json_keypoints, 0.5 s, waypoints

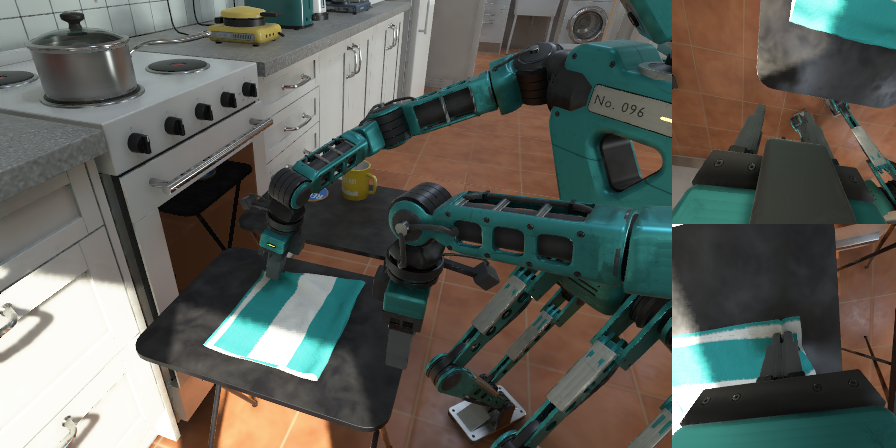R 566 -324 602, 16 -16 -98, -70 -71 0, 3. L 489 25 705, 1 -1 -100, -70 -71 0, 52. Camera 756 357 1160, -37 -76 -53, -90 43 1
{"right": {"points": [547.2, -305.1, 719.1, 574.1, -315.5, 602.0, 557.9, -332.0, 602.1]}, "left": {"points": [488.0, 25.7, 824.8, 464.0, -0.7, 704.7, 514.8, 51.0, 705.0]}}

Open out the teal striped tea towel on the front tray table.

{"right": {"points": [531.1, -290.5, 752.1, 567.1, -309.1, 638.6, 550.9, -325.5, 638.5]}, "left": {"points": [487.9, 25.8, 825.1, 463.9, -0.7, 704.9, 514.7, 51.0, 705.3]}}
